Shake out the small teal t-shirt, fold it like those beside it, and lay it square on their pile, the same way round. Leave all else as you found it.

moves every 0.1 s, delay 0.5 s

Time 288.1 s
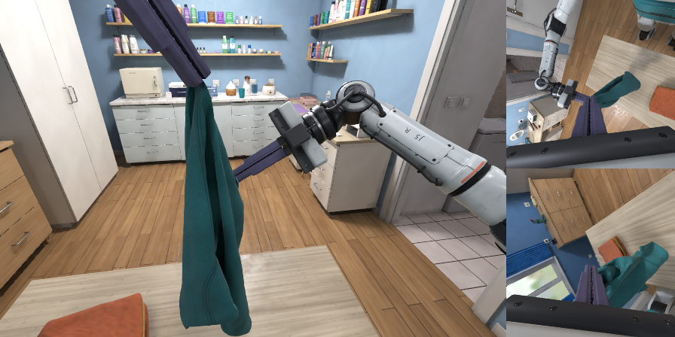C528 R491559349417555490552570451002e591551302 L488509318545584530436553445002e409504268 E492527

R515486504498505494500 L497504496509514506500
R517486503498505494500 L497504497509514506500
R516485501498505494500 L497504497508514506500
R516485499498505494500 L497504497508514507500
R517485498498505494500 L497505496508514507500
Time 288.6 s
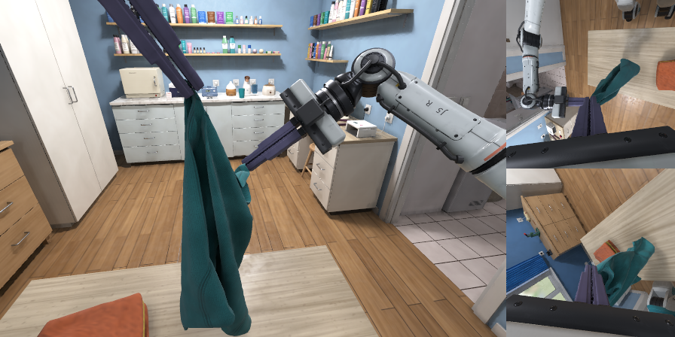C528 R499552351423563496554562443002e594543301 L486511316544584532419553474002e406506268 E492527

R518485498498505495500 L498505496508514506500
R518484498498505495500 L498504496509514506500
R519484498498505494500 L497504496509514506500e493503497
R519484498498505494500 L496504496508514506500
R518484498498505494500 L496504496508514507500
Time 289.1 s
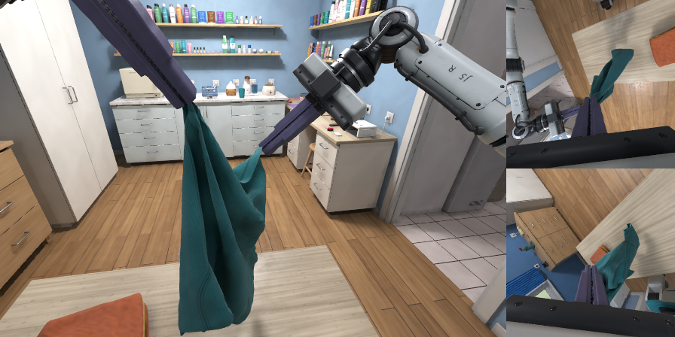C528 R508544352430571500555554436002e594534300 L485513314543584534410544505002e404508268 E492527

R517485498498505494500 L497504496508514507500
R516485498498505494500 L497504496508514507500
R515484497498505494500 L496504496508514507500
R515483496498505494500 L496504496508513506500
R514484496498505494500 L497504496508512506500
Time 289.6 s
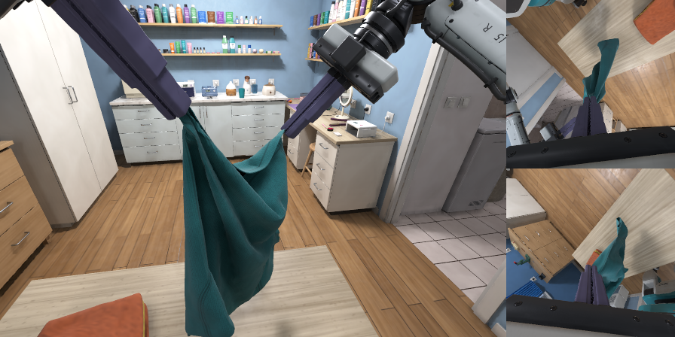C528 R517536351437578504553547430002e595526297 L484516312543583536411531533002e401511267 E492527

R512486497498505495500 L498504497507511506500
R509489497498504496500 L499503498505509504500
R507492497499502497500 L499501498503507503500
L499500498
hold
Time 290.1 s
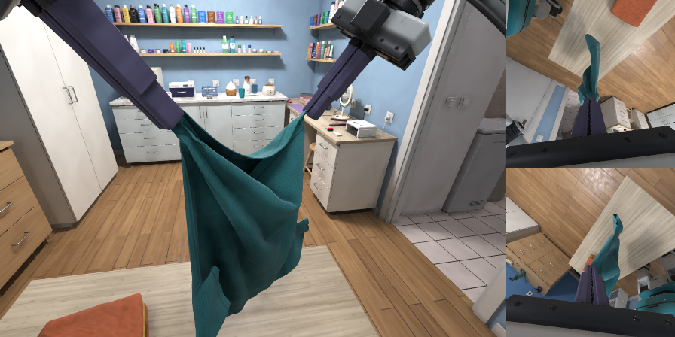C528 R527527349447585507550538422002e593518295 L482518309542583538422511561002e399514267 E492527

L500500500501500500500
R500500500
L500500500500500500500
hold
hold
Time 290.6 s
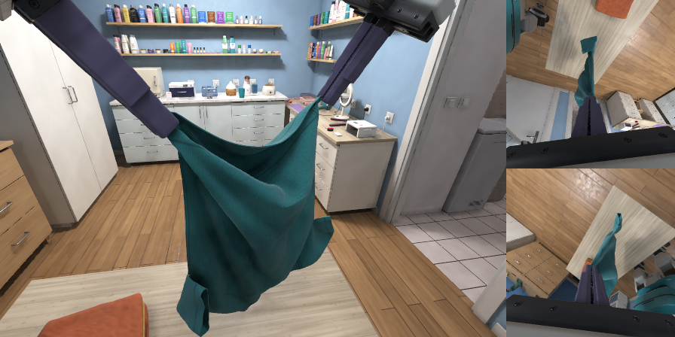C528 R531521348453588508548533419002e591512294 L481520307541582539431500573002e398515267 E492527

hold
hold
hold
hold
hold
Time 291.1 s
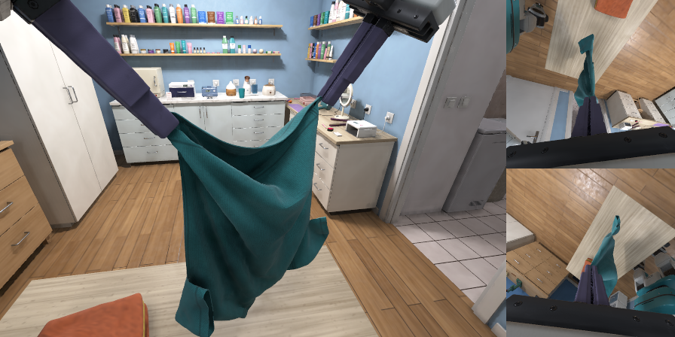C528 R531521348453588508548533419002e591512294 L481520307541582539431500573002e398515267 E492527

hold
hold
hold
hold
hold
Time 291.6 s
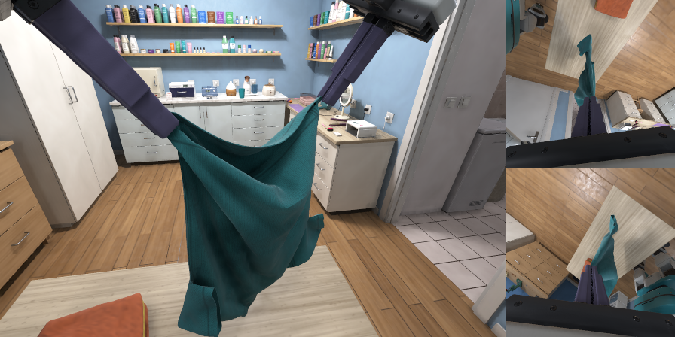C528 R531521348453588508548533419002e591512294 L481520307541582539431500573002e398515267 E492527

hold
hold
hold
hold
hold
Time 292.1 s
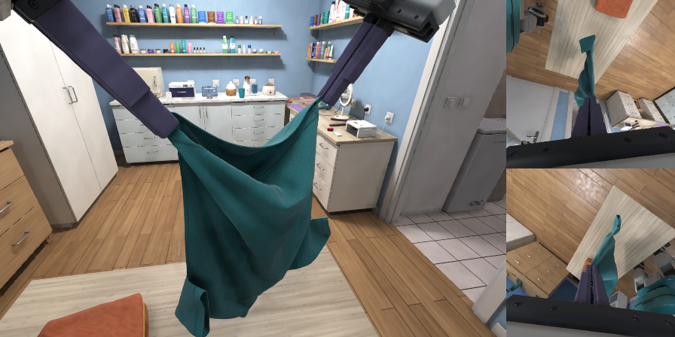C528 R531521348453588508548533419002e591512294 L481520307541582539431500573002e398515267 E492527

hold
hold
hold
hold
hold
hold
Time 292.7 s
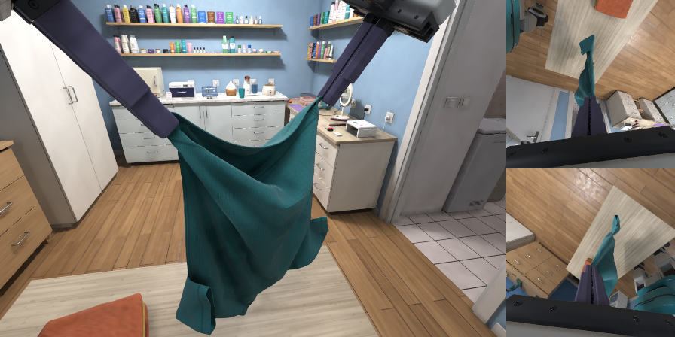C528 R531521348453588508548533419002e591512294 L481520307541582539431500573002e398515267 E492527

hold
hold
R502505502 L494505496
R504509503 L488510492
R503507502 L491507494
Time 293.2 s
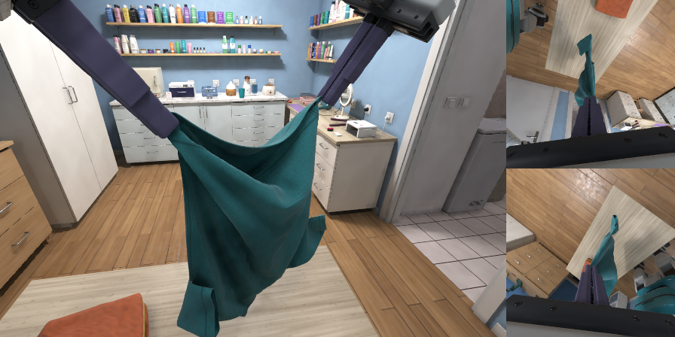C528 R531521348453588508548533419002e591512294 L481520307541582539431500573002e398515267 E492527

R501507500 L498507497
R504529494 L505528492e491512497
R508554487e542535491 L510552485e484523495
R509556486 L511553484
R505530491 L506529490
R499498499499500500500 L499499499
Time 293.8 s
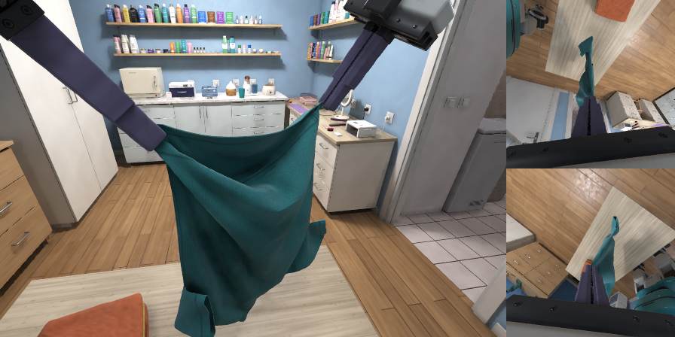C528 R532524349453588508548533419002e592514294 L478523305541582540431500573002e394518265 E492527

R494467509 L493468508
R491447515 L490448512
R491445515 L490447511
R494467508 L494469506
R499496501 L499496501
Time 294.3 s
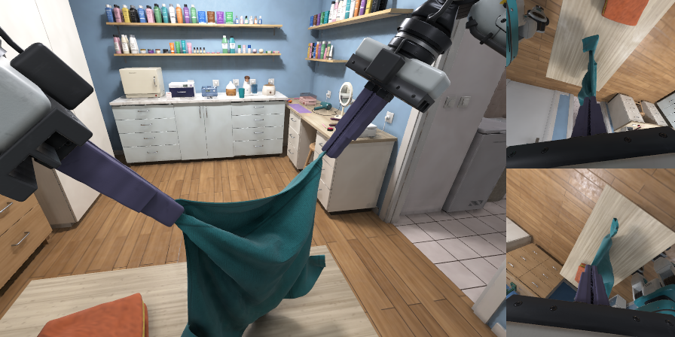C528 R535544344453588508548533419002e607527291 L481542299541582540431499572002e388526264 E492527

R506529494 L506529494
R511552488 L511554488e483524495
R510553486 L511556486
R505530490 L505531491
R500501498 L499501499
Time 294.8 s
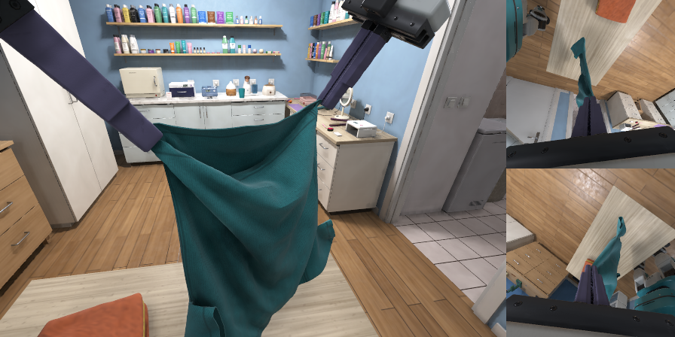C528 R532523350453588507548532419002e590512294 L477522304541582539431500573002e394517265 E492527

R495471509 L494469508
R491450516 L491447513
R491450515 L491446513
R494472507 L495469507
R500499501 L500499500
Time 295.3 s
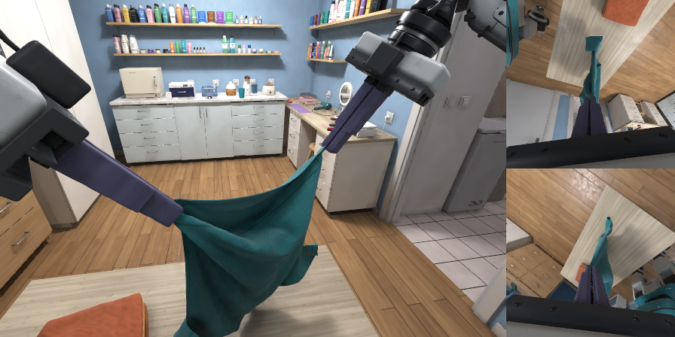C528 R535542345453588508548533419002e605526291 L481542299541582540431499573002e388526263 E492527

R507531494 L506531494
R511553488 L510553490
R511555486 L510555489e485525496
R506533490 L506533492
R500504497 L500504498
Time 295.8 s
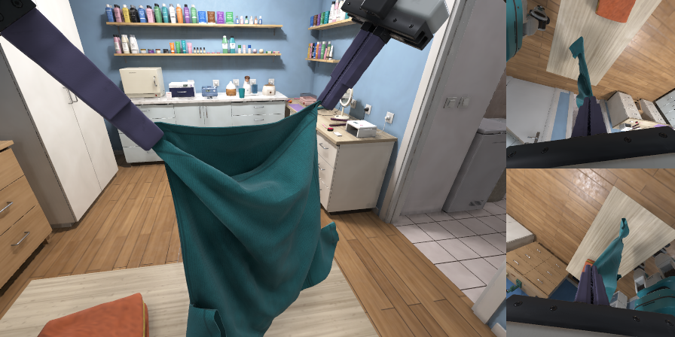C528 R532523350453588507548532419002e590513295 L478521304541582539431500573002e394517265 E492527

R492471506 L495471508
R488453511 L493452513
R492467507 L496466508
L499489502
R501500500
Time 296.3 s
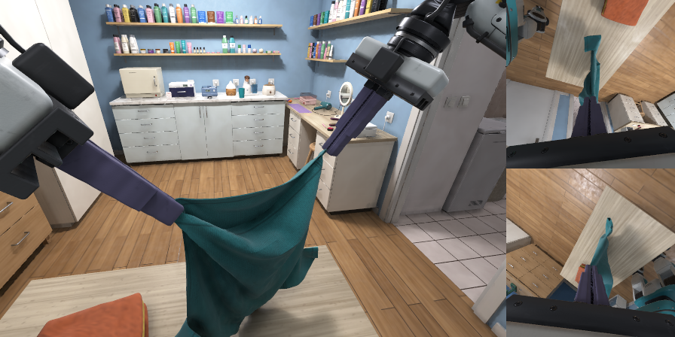C528 R536544346453588508548533418002e606527291 L481542300541582540431499573002e388526264 E492527

hold
hold
hold
hold
hold
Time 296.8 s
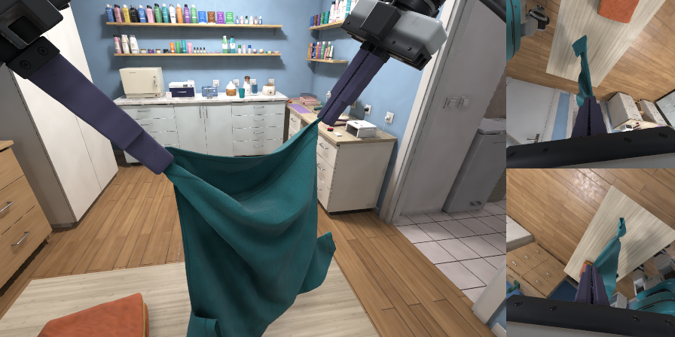C528 R533530348453588507548532419002e596518294 L479528303541582539431500573002e393520265 E492527

hold
hold
hold
hold
hold
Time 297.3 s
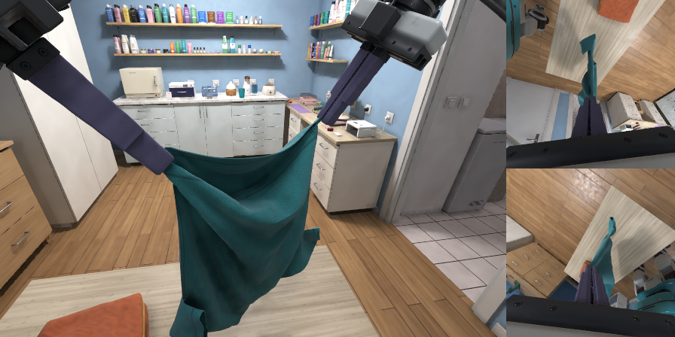C528 R532530348453588507548532419002e596518294 L479528303541582539431500573002e393520265 E492527

hold
hold
hold
hold
E500506
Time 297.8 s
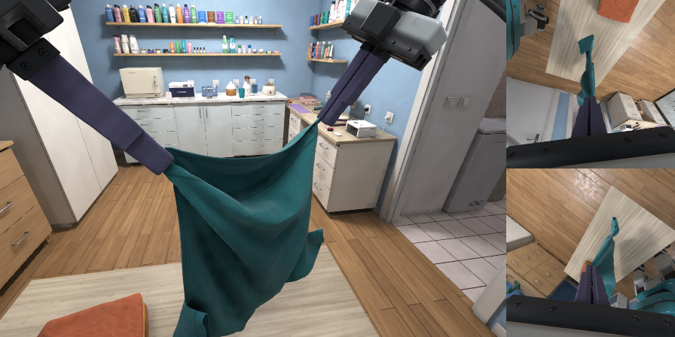C528 R532530348453588507548532419002e596518294 L479528303541582539431500573002e393520265 E492527

E500527
E500558
E500584
E500592
E500578
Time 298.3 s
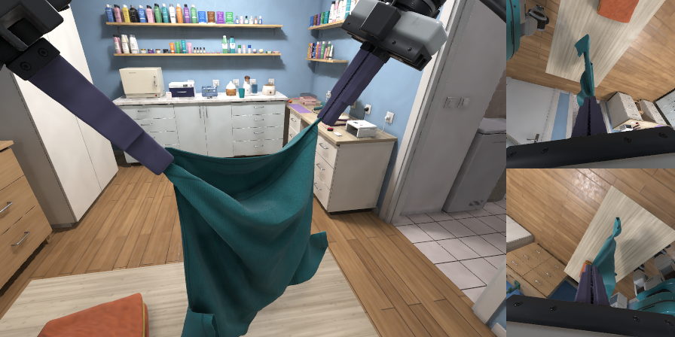C528 R532530348453588507548532419002e596518294 L479528303541582539431500573002e393520265 E492527

E500548
hold
hold
hold
hold
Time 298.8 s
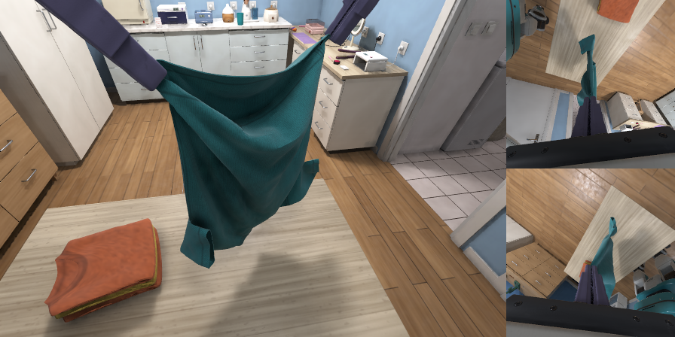C542 R532524350453588507548532419002e596512296 L479522305541582539431500573002e393514267 E492541

hold
hold
hold
hold
hold
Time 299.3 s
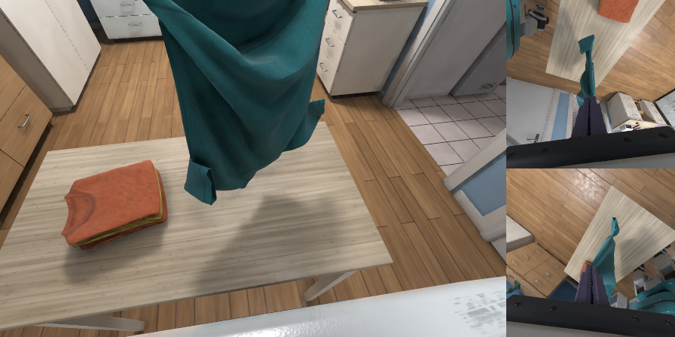C555 R532519352453588507548532419002e596508298 L479518307541582539431500573002e393509269 E492554

hold
hold
hold
hold
hold
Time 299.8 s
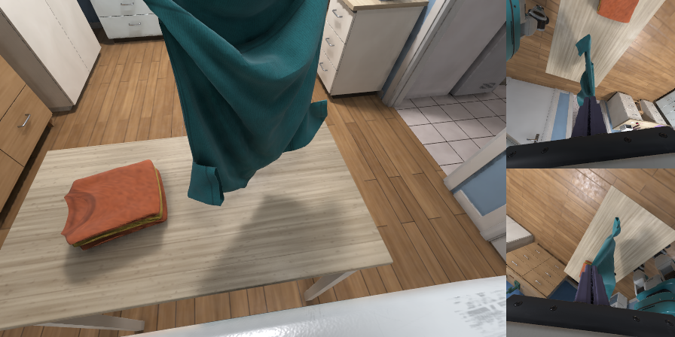C555 R532519352453588507548532419002e596507298 L479518307541582539431500573002e393509269 E492554

hold
hold
hold
hold
hold
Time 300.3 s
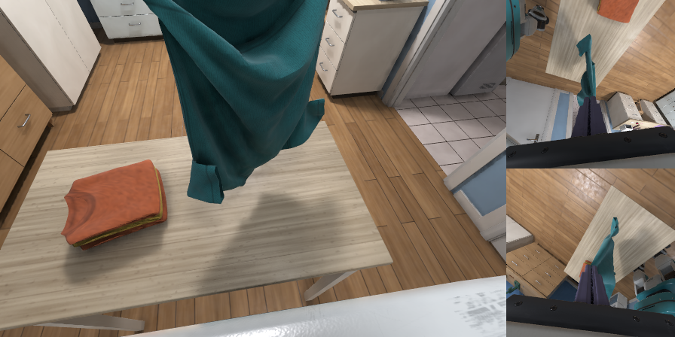C555 R532519352453588507548532419002e596507298 L479518307541582539431500573002e393509269 E492554

hold
hold
hold
hold
hold
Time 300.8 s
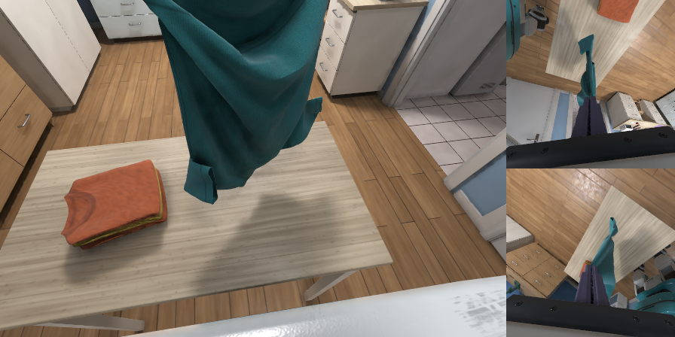C555 R532519352453588507548532419002e596507298 L479518307541582539431500573002e393509269 E492554

hold
hold
hold
hold
hold
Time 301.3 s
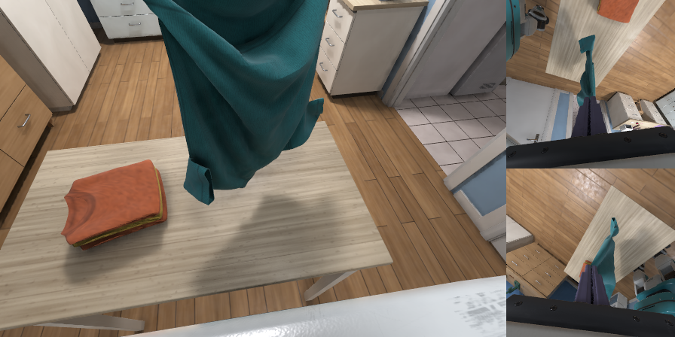C555 R532519352453588507548532419002e596507298 L479518307541582539431500573002e393509269 E492554

hold
hold
hold
hold
hold
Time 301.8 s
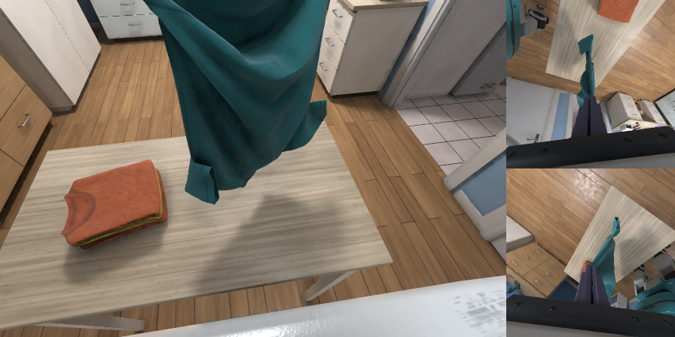C555 R532519352453588507548532419002e596507298 L479518307541582539431500573002e393509269 E492554

hold
hold
hold
hold
hold
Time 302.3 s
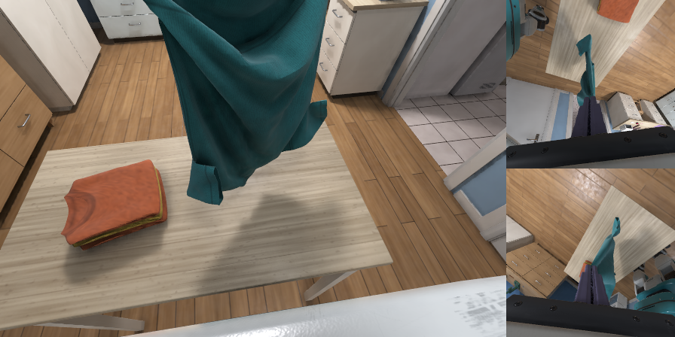C555 R532519352453588507548532419002e596507298 L479518307541582539431500573002e393509269 E492554

hold
hold
hold
hold
hold
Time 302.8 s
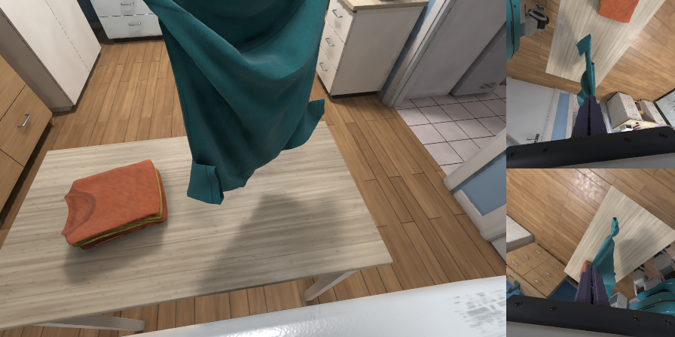C555 R532519352453588507548532419002e596507298 L479518307541582539431500573002e393509269 E492554

hold
hold
hold
hold
hold
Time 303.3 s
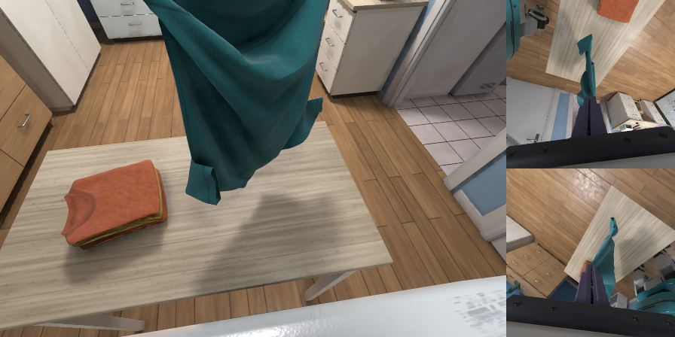C555 R532519352453588507548532419002e596507298 L479518307541582539431500573002e393509269 E492554

hold
hold
hold
hold
hold
hold
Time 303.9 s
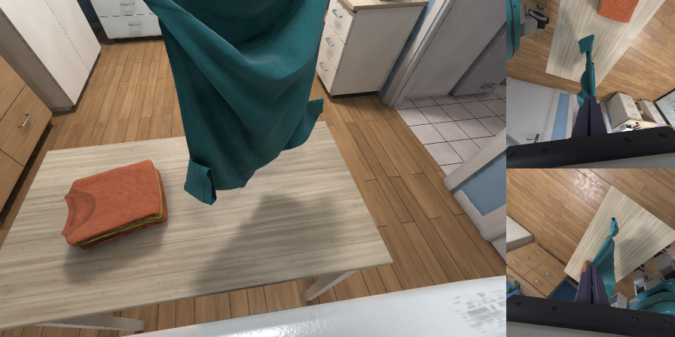C555 R532519352453588507548532419002e596507298 L479518307541582539431500573002e393509269 E492554

hold
hold
hold
hold
hold
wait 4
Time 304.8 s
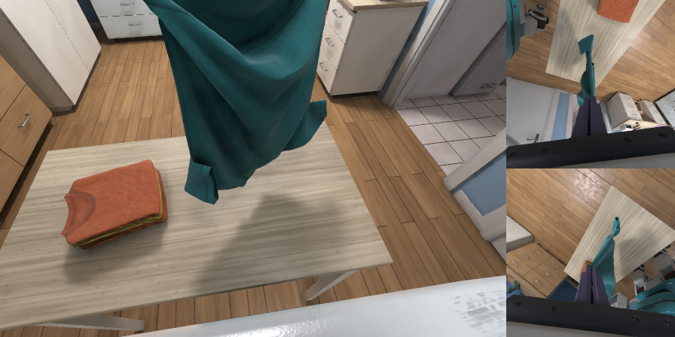C555 R532519352453588507548532419002e596507298 L479518307541582539431500573002e393509269 E492554

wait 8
R504500503502498498500 L508501498498499498500
R510501506504496495500 L518502496497498495500
R514502509506494493500 L527504495496497493500
R516503511508492492500 L531506494494496492500
R517503511508492492500 L533505494493496492500
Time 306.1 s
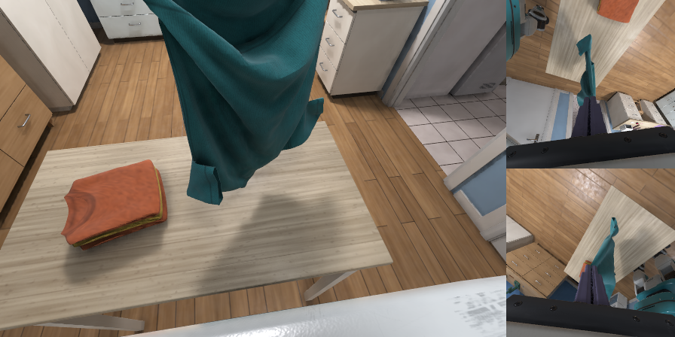C555 R532519352453588507548532419002e596507298 L479518307541582539431500573002e393509269 E492554

R517503511508492491500 L534502494494496492500e513497509
R518503511508492491500 L534502495494496491500e512497508
R517503511508492491500 L533503495494496491500
R517503511509492491500 L532504496494496491500
R517503510509492492500 L532503497494497491500
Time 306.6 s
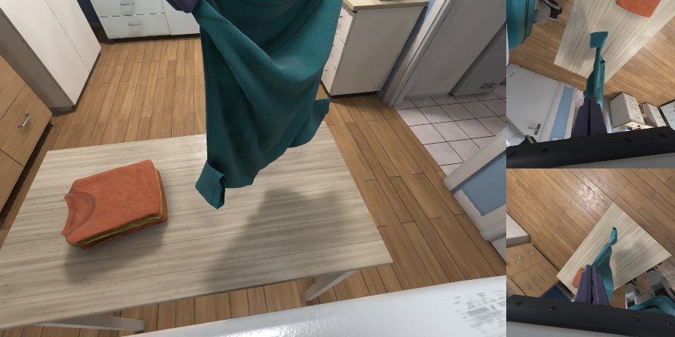C555 R539521357462592512560535428002e595506298 L492520305548580535428513568002e396509273 E492554

R517502509508492492500 L533502498494497491500
R517502509508492491500 L534502499494496491500
R516502510508492491500 L534503499494496491500
R516502509508492491500 L534502499495496492500
R516503508508493492500 L535501500495496493500
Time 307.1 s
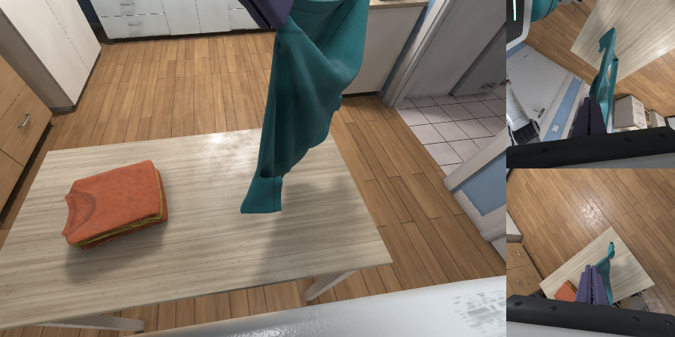C555 R548523363475594522576533444002e596505297 L510521303558576530427532560002e404509278 E492554

R516503507507494493500 L536501500496497494500
R518503507506494494500 L537503501496498494500e522499507
R518503507506494494500 L537504501497498494500
R517503507506494493500 L536503502497497494500
R516502507506493493500 L537502502496497494500
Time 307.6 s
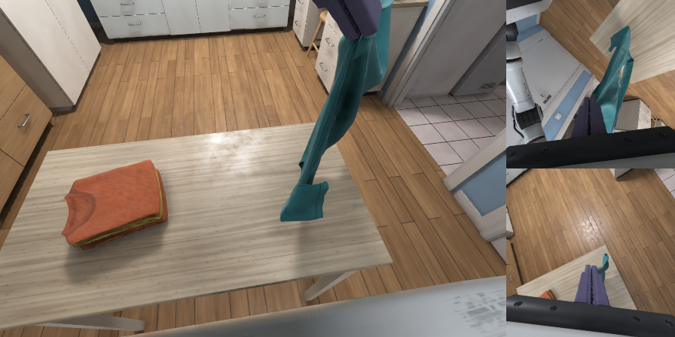C555 R557524367485593532587528460002e600506295 L527522302566570527428548551002e414510284 E492554

R517501507506494494500 L536503503496498494500
R518501507506494494500 L536503502497498494500
R517502507506494493500 L535502502497497495500
R516504507507494493500 L534501502497497495500
R515504506506494494500e513505490 L533501502496498494500e523502501
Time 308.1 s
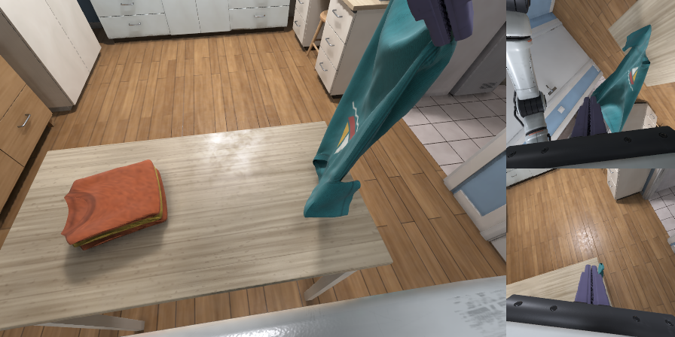C555 R567525372493590543595520475002e606508292 L549524303572564525432560542002e428510288 E492554

R514504506506494494500 L531502502496498494500
R512504505506493494500 L526504502497497494500
R511506505506493494500 L522507502496497494500
R509509504504494496500 L519510503494497494500
R507515503500495498500 L518514502492497494500
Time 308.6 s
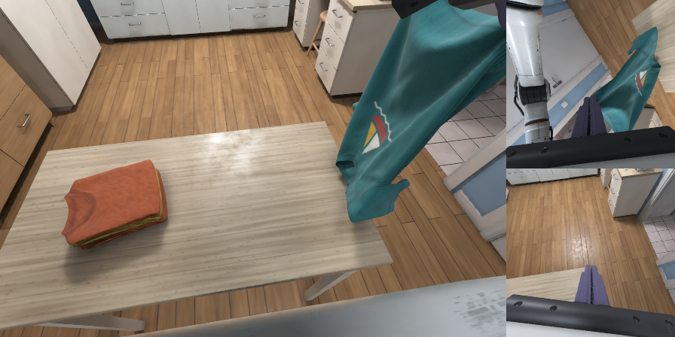C555 R576527376498584554599510488002e612512289 L568525305577559524437569535002e443511290 E492554

R506524503498494499500 L517523502490497495500
R504531502498494500500 L516531502490497495500
R504535501498494500500 L513534501490497494500e504524503
R504535500498494500500e509512492 L509535500490497494500
R502534499499496500500 L505534500493498496500
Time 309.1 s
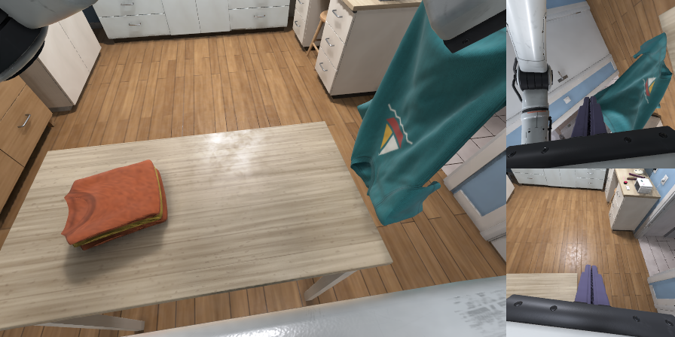C555 R582530378499579561600501499002e618516284 L580528306581553523442577526002e453515291 E492554

R500531498499498500500 L503533500496499498500
R499532498 L501534500
R498532500 L499534500499500500500
R497532500 L498534500
R497532500 L497532501
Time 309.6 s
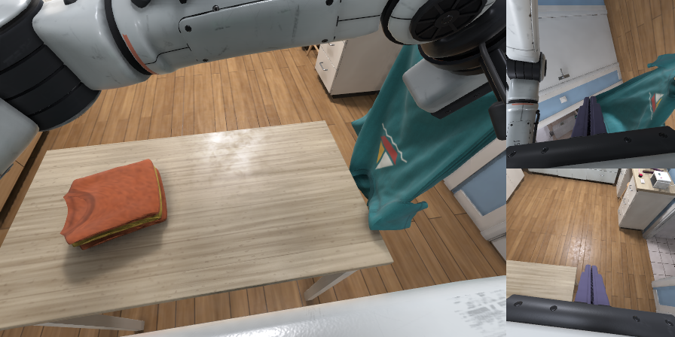C555 R585546379494582557599501510002e623522281 L588544307585549518450586507002e456527292 E492554

R495533499 L497531501e495517499
R493533497 L497531500e495518498
R493529497 L496531500e495518498
R493525498 L496528500e495516498
R494520499 L495521500e495513498
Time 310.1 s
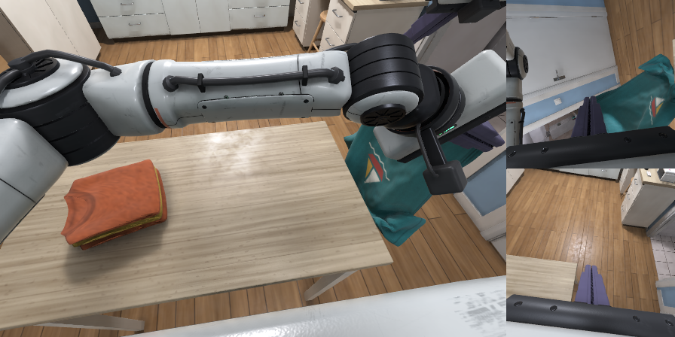C555 R584566379493582557599501512002e626528278 L589565307586548517451587503002e455540293 E492554

R496514500 L496514499e496510498
R497507500 L498507499e498505499
Le499501500
hold
L500500500
